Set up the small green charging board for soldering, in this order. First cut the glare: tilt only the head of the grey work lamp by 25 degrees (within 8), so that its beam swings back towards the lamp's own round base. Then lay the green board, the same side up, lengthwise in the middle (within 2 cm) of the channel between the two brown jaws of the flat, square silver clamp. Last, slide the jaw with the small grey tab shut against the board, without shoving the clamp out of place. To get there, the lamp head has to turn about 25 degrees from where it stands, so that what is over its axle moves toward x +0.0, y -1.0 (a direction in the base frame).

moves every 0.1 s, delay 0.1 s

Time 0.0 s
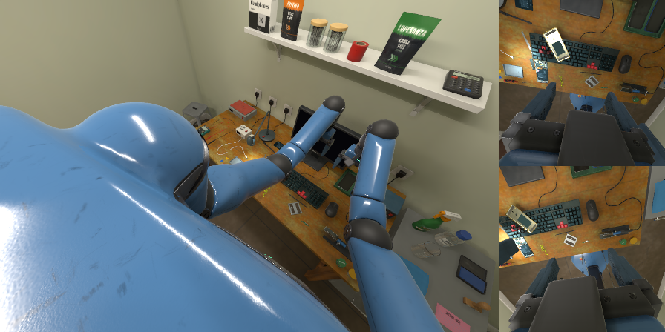C555 R602646344500600500570500429094e574612273 L578651384500600500570500429094e524615330

hold
R500502500 L500502500
R500507500e500507500 L500507500e500507500
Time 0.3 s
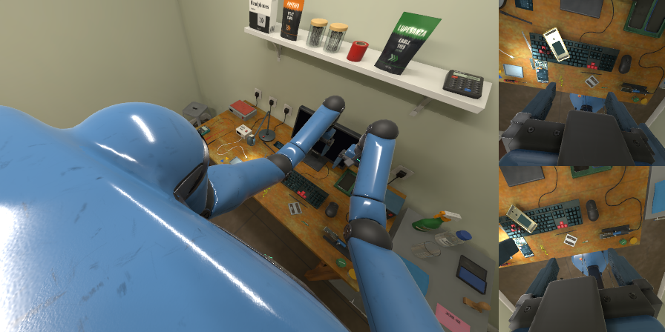C555 R602647344500600500570500429094e574612273 L578651384500600500570500429094e524615330

R500514499e500515500 L500514499e500515500
R500520500e500520500 L500520499e500520500
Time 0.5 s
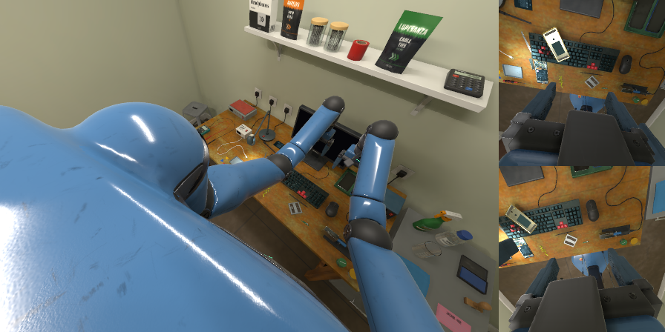C555 R602647344500600500570500429094e574611273 L578651384500600500570500429094e524614330

R500524500e500522499 L500524500e499522499
R500524500e500522499 L500525500e499522500
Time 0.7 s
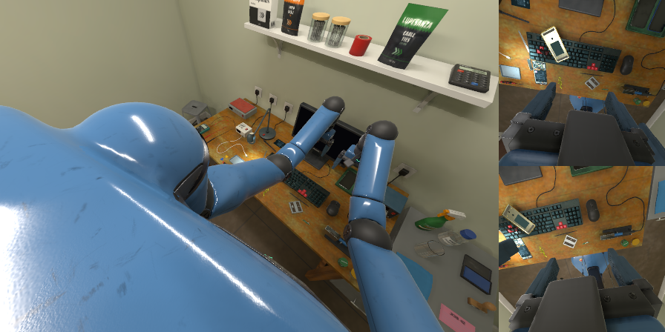C555 R602647344500600500570500429094e574611273 L578652384500600500570500429094e524614330

R500521500e500521500 L500521500e500521500
R499520500e500521500 L499520500e500521500
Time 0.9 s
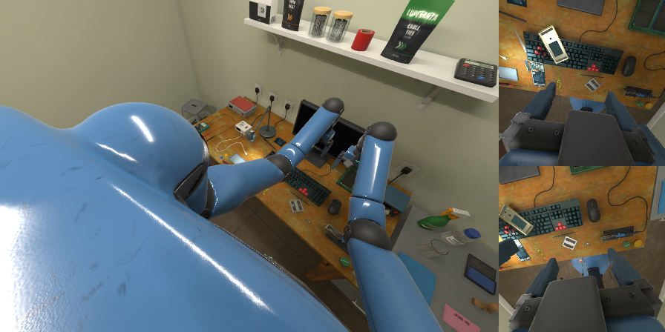C555 R602648344500600500570500429094e574611273 L578653384500600500570500429094e524615330

R499520499e500521500 L499520500e500521500
R500519500e500520500 L500519500e500520500
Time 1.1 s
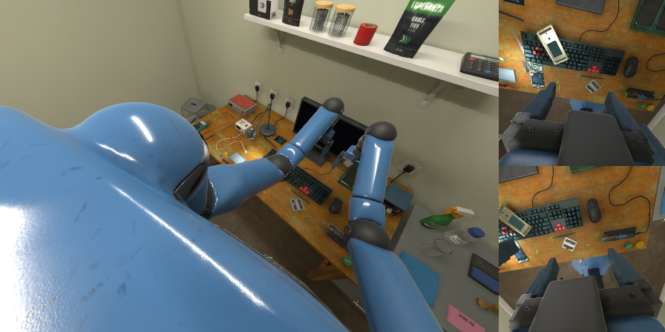C555 R601648344500600500570500429094e574611273 L578653384500600500570500429094e524615330

R500520500e500520500 L500519500e500520500
R500520500e500520500 L500520499e500520500
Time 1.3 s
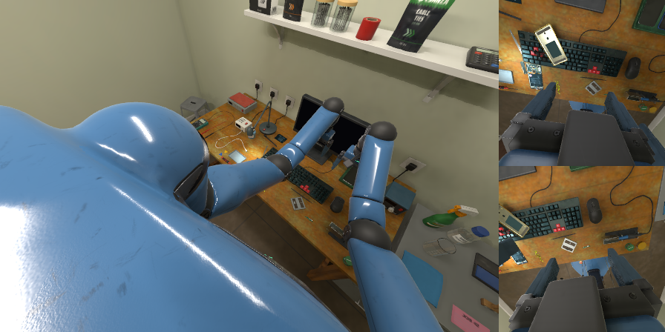C555 R602648344500600500570500429094e574612273 L578653384500600500570500429094e524616330

R500519500e500520500 L500520499e500520500
R500519500e500520500 L500519500e500520500
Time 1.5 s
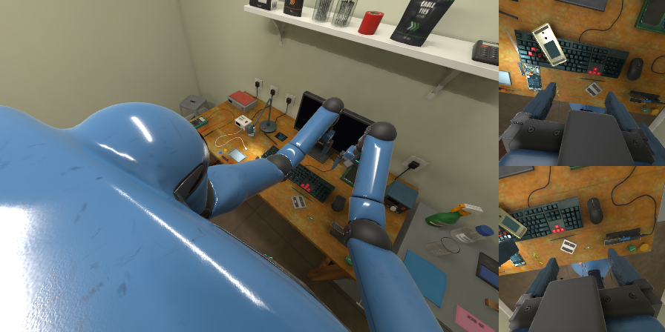C555 R602648344500600500570500429094e574612273 L578653384500600500570500429094e524616330

R500516499e500520501 L500515500e501519501
R500510499e500515501 L500509500e501515501
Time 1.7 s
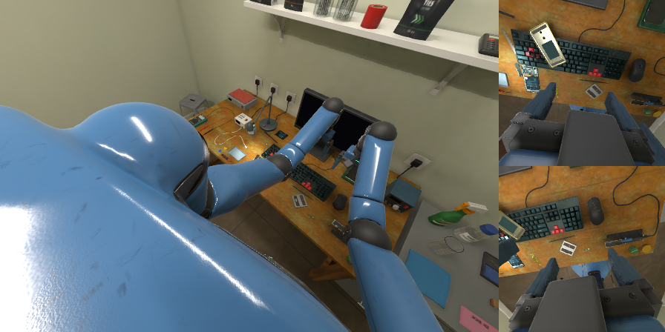C555 R602647344500600500570500429094e574612273 L578652384500600500570500429094e524616330

hold
hold
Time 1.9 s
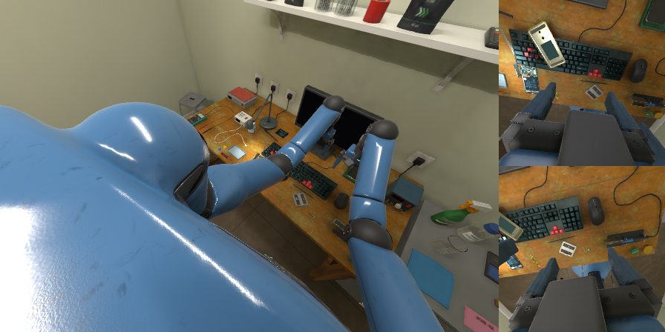C555 R602646344500600500570500429094e574611273 L578651384500600500570500429094e524615330

L499500499
hold
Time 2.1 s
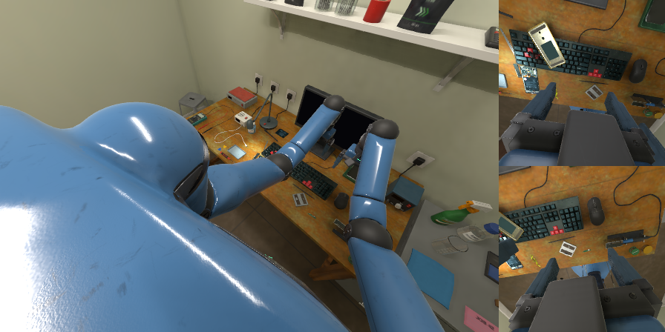C555 R602646344500600500570500429094e574612273 L578651384500600500570500429094e524615330

hold
L498500501501500499500
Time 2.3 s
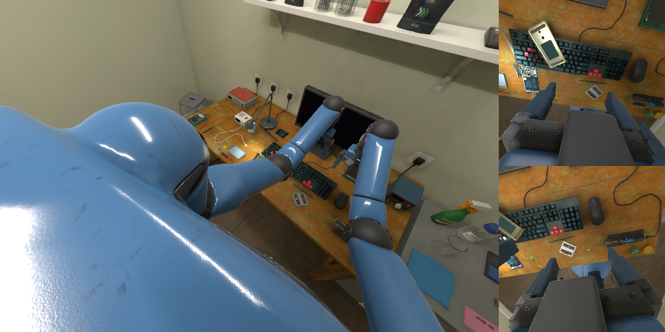C555 R602646344500600500570500429094e574612273 L578651384500600500570500429094e524615330

L495500501503500497500
L490500502506500493500
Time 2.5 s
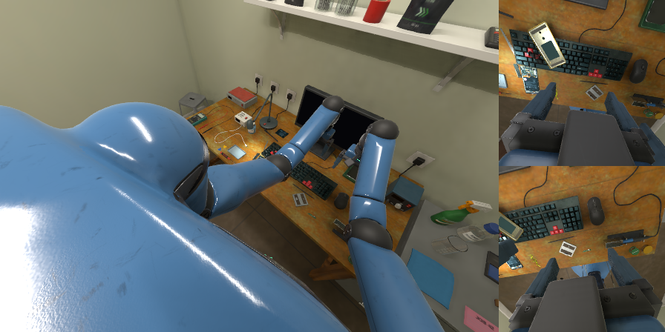C555 R602646344500600500570500429094e574612273 L578651384501600501570500429094e523616330

L485500504509500491500
L479500506511499489500
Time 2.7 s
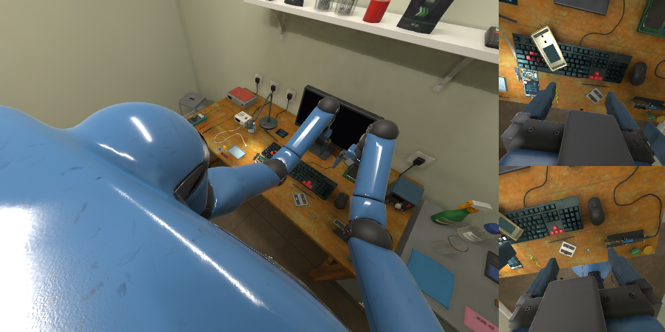C555 R602646344500600500570500429094e574612273 L575651385507600507570500429094e520620328

L472500507512499488500
L462500507511499489500
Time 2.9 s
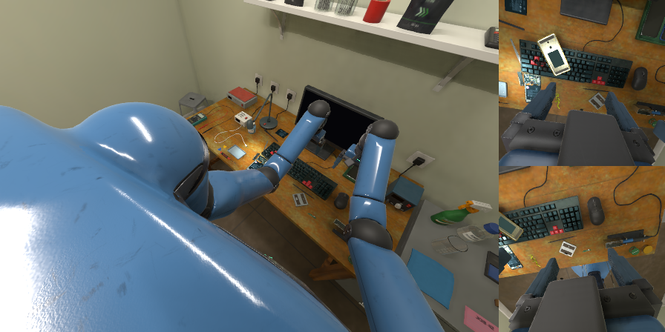C555 R602646344500600500570500429094e574612273 L570651386516597516571500429094e515627325

L453500508509499490500
L449500508508499491500
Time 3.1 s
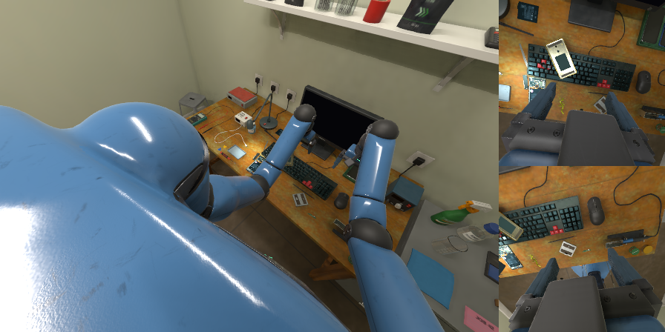C555 R602646344500600500570500429094e574612273 L558651389526593525571499430094e502638319

L448500507506499493500
L448499508505499494500
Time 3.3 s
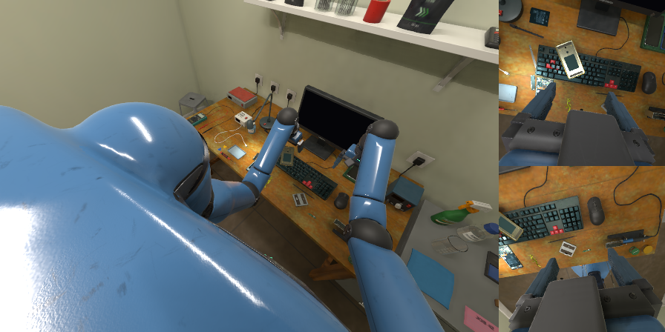C555 R602646344500600500570500429094e575612273 L549651390530591529572499430094e498640317

L448500510505499494500
L448501511504499494500
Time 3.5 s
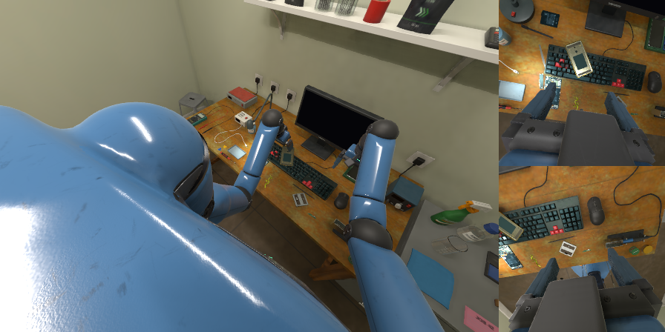C555 R602646344500600500570500429094e574612273 L535651392535587534572498431094e487645313

L448501513503499494500
L450500517503499493500
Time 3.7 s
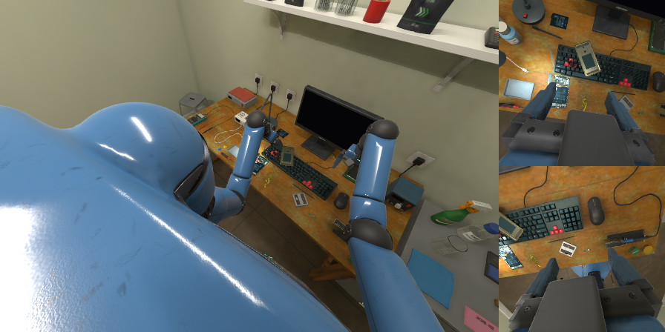C555 R602646344500600500570500429094e574612273 L523651395539585536572496431094e481647311

L454499522504499492500
L458499527504500492500
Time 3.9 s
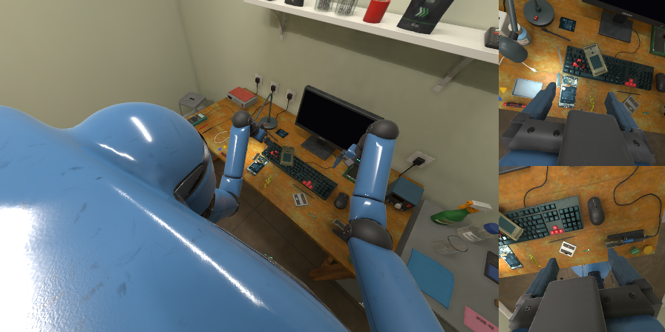C555 R602646344500600500570500429094e575612273 L513651400544581538572493431094e477647312

L461499533504500491500
L465498539505500491500
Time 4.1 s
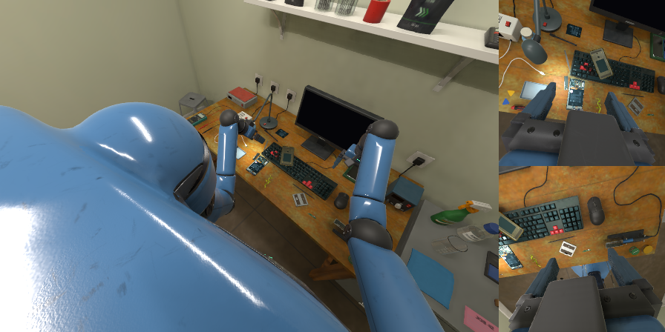C555 R602646344500600500570500429094e574612273 L504650407550577540571490431094e473646315

L471497543506500491500
L478498542505500492500
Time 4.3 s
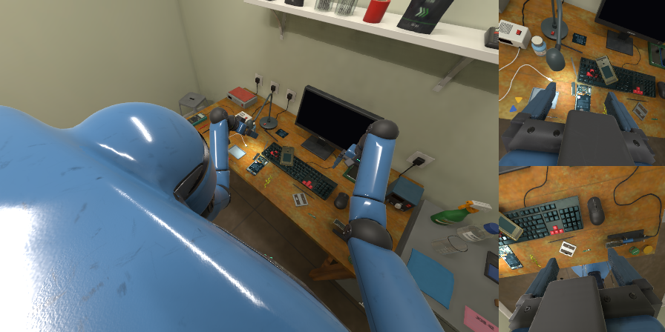C555 R602646344500600500570500429094e574612273 L498650417555571543570488430094e469643319

L484499538504500493500
L490499527504499495500
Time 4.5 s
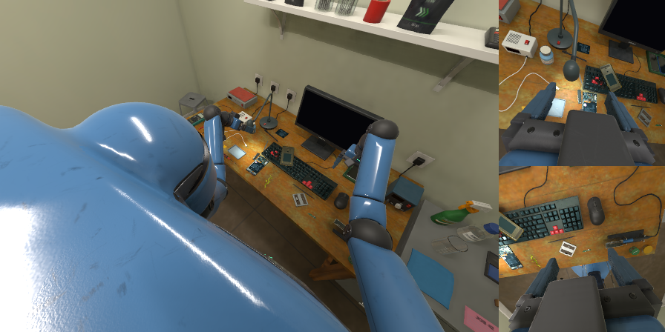C555 R602646344500600500570500429094e575612273 L495650423558568545570486430094e468642322

L496499516503499497500
L499499507
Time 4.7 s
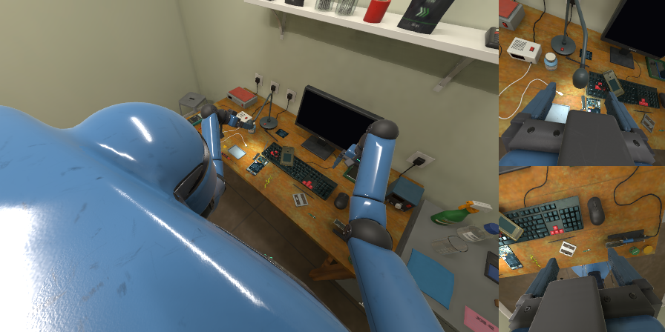C555 R602646344500600500570500429094e575612273 L493650428561564547570486430094e466640326

hold
hold
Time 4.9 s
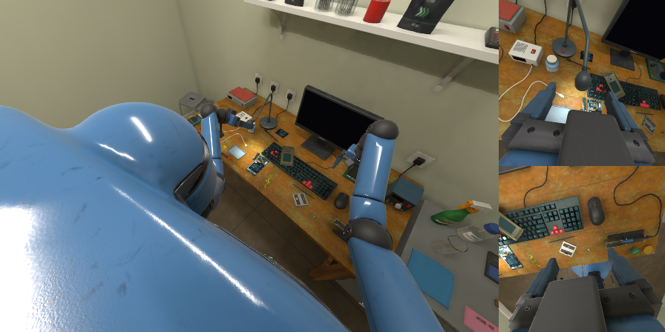C555 R602646344500600500570500429094e574612273 L492649430561564547570486430094e465639327

hold
hold
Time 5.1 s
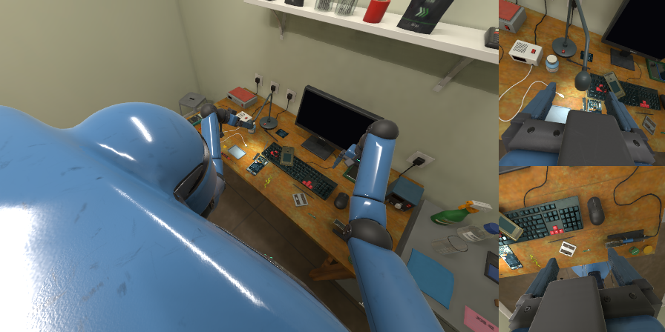C555 R602646344500600500570500429094e574612273 L493650430561564547570486430094e465639327

hold
L503503501
L506506503499500499487
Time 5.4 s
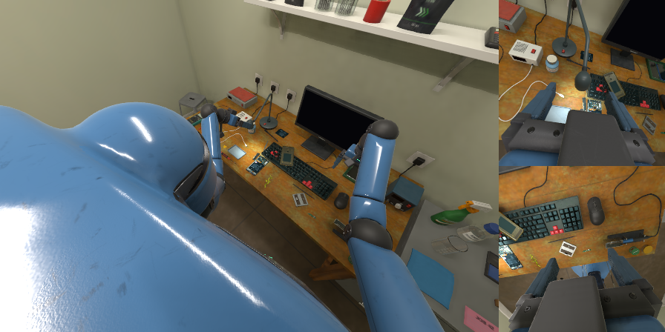C555 R602646344500600500570500429094e574612273 L493650430561564547570486430094e466639327

L511510507498500498500
L515514510497500497476
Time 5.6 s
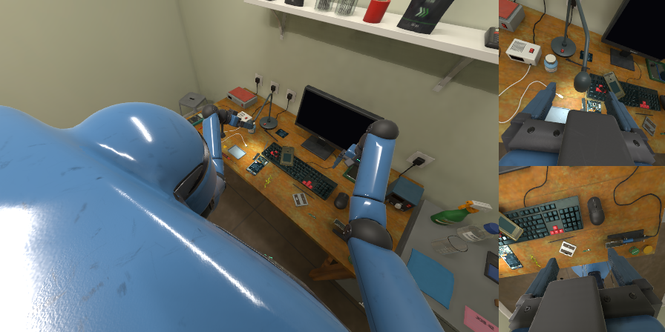C555 R602646344500600500570500429094e574612273 L495652431562564546569484430094e466638328

L517517511
L517518512499500499473
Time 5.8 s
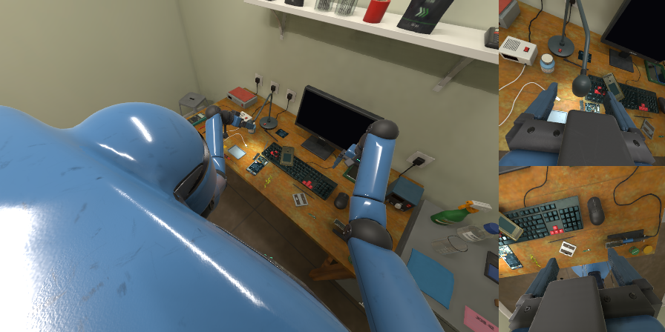C555 R602646344500600500570500429094e574612273 L498655433563563545569481430081e467638329

L516518511
L515515510
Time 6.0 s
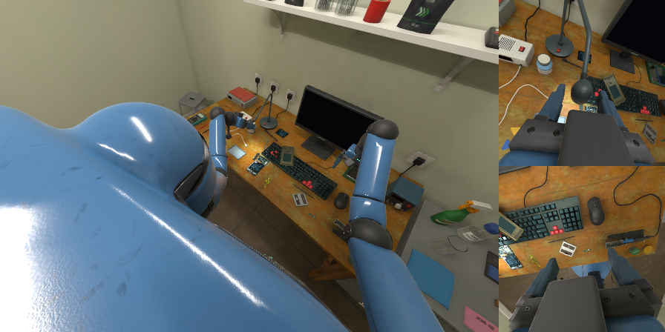C555 R602646344500600500570500429094e574612273 L503661436563563544569480430061e469636331

L511510508
L507506504
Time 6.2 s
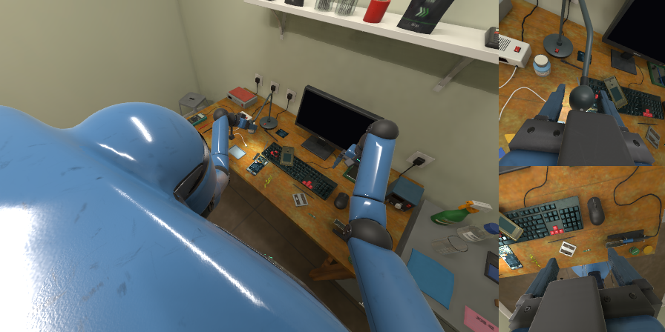C555 R602646344500600500570500429094e574612273 L505663438563563545569480430061e470636332

L503503501
hold
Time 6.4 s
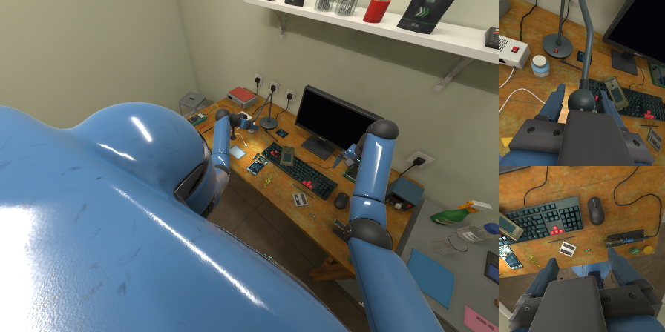C555 R602646344500600500570500429094e574612273 L506664439563563545569480430061e470635333

hold
L499499500500500500478
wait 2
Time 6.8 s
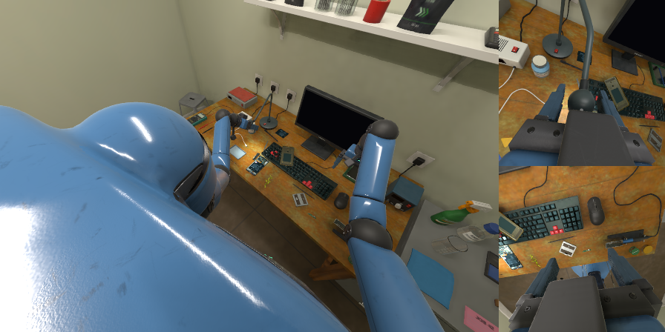C555 R602646344500600500570500429094e574612273 L506664439563563545569481430061e470635333

hold
hold
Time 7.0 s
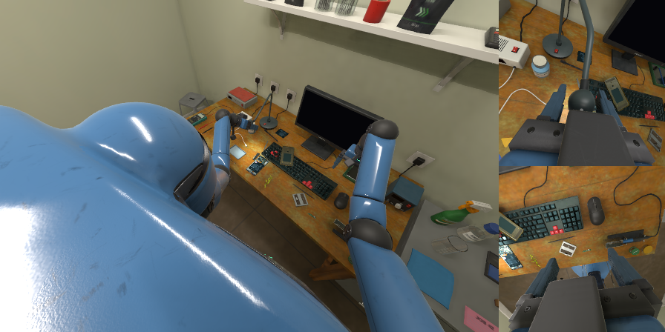C555 R602646344500600500570500429094e574612273 L506664439563563545569480430043e470635333

hold
hold
L499500501503500503496
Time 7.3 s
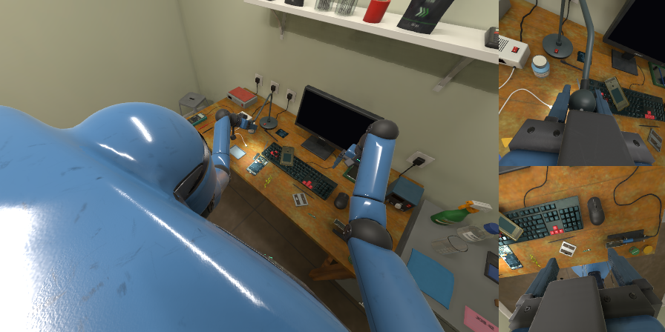C555 R602646344500600500570500429094e574612273 L506664439563563545569481430042e470635333

L498500502507500507500
L498500502510500510500
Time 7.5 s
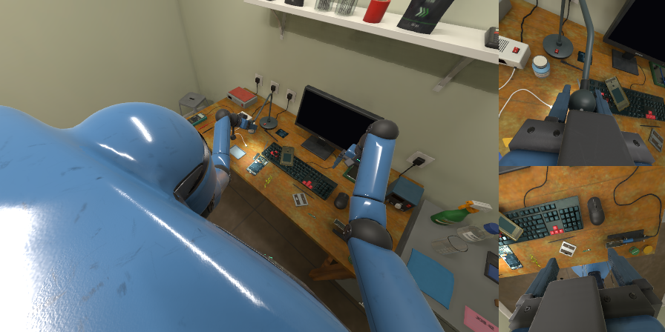C555 R602646344500600500570500429094e574612273 L506664439562564546569483430042e471635333

L498499503512500511500
L498499503512500512500
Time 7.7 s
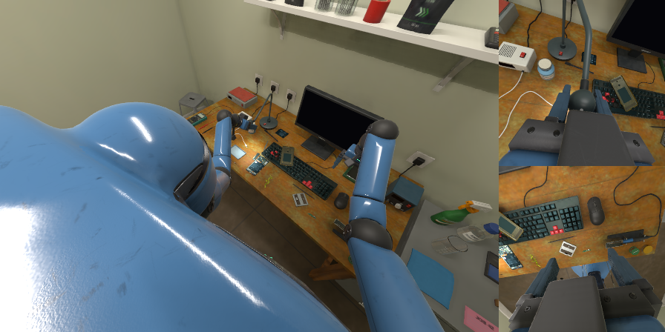C555 R602646344500600500570500429094e575612273 L505664440557565550570493429042e472637331

L498499503512500511500
L498499503511500510500
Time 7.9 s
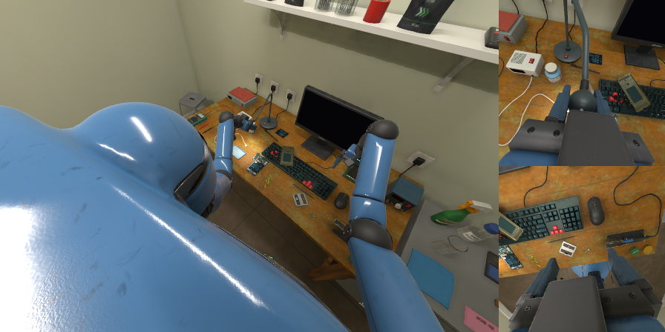C555 R602646344500600500570500429094e574612273 L505664440551565556570506429042e473638328

L499499503509500508524
L499499502505500505500
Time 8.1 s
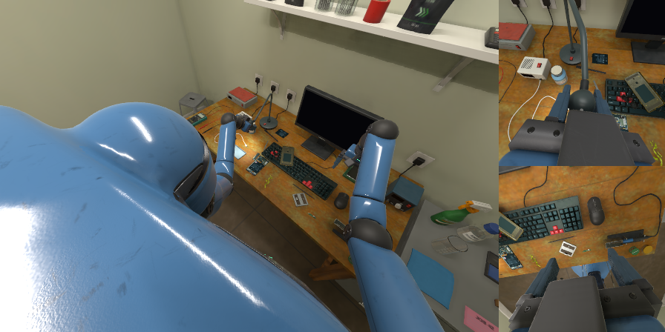C555 R602646344500600500570500429094e574612273 L504664441546563562569518430042e474640326

L500499501
hold
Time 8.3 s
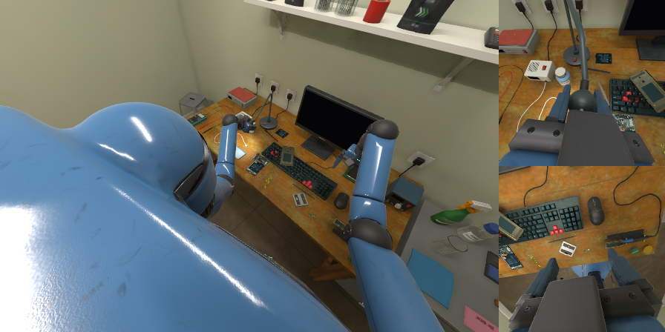C555 R602646344500600500570500429094e575612273 L504664441544563564568523431042e474641325

hold
hold
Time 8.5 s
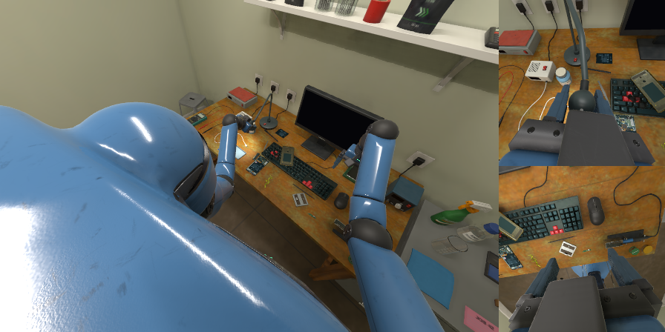C555 R602646344500600500570500429094e574612273 L504663441544563565568524431053e474641325

hold
hold
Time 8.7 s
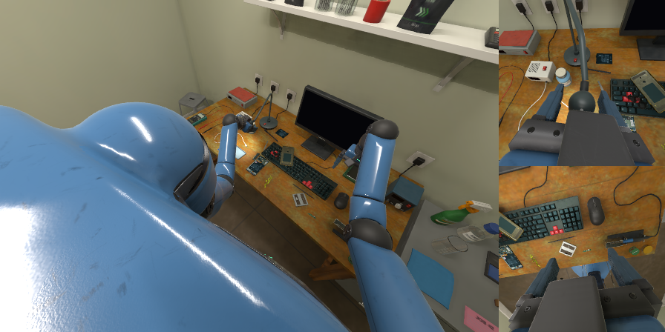C555 R602646344500600500570500429094e574612273 L504663441544563565568524431066e474640325

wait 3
R499502500501498500500 L498497497
R498504499502496499496 L495493492
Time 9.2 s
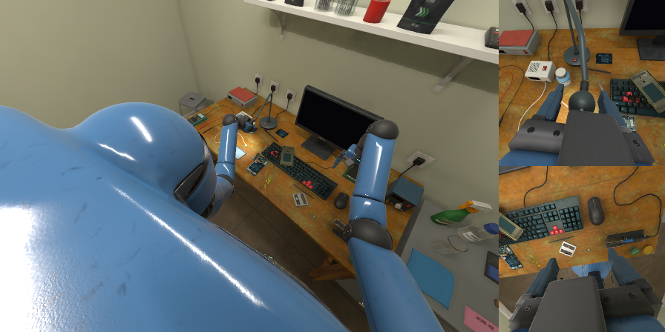C555 R602646344500600500571500429094e574612273 L504663441544563564568524431066e474640325

R497507497504493498500 L491487486
R496511496506490497490 L486480481
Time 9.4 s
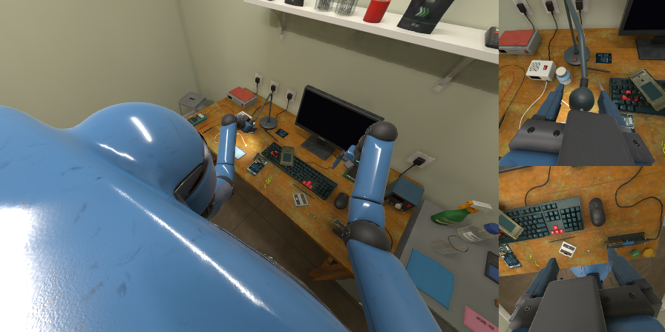C555 R601648344501600503575501433094e573615271 L502660438544563565568524431066e473642322

R495515494506486497500 L482475475
R493518493504483497485 L481471472
